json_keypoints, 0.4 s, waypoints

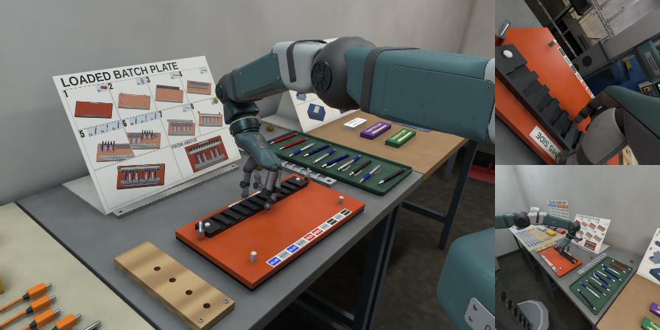R 101 -559 41, 21 10 -97, -36 93 2, 34, tips 15 12 124, 15 79 126, 6 43 73. Base. Camera 436 96 460, -39 -82 -42, -91 41 5
{"arm": {"points": [74.8, -571.0, 157.5, 110.3, -583.9, 40.5, 90.8, -534.0, 41.3], "thumb": [15.0, 12.5, 124.3], "index": [15.0, 78.7, 125.9], "middle": [6.1, 43.5, 73.0]}, "base": [0.0, 0.0, 0.000]}

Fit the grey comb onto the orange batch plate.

{"arm": {"points": [47.8, -576.4, 197.6, 95.6, -594.8, 87.2, 76.9, -559.1, 80.7], "thumb": [15.2, 19.2, 124.1], "index": [15.5, 71.2, 124.6], "middle": [6.0, 43.8, 73.6]}}
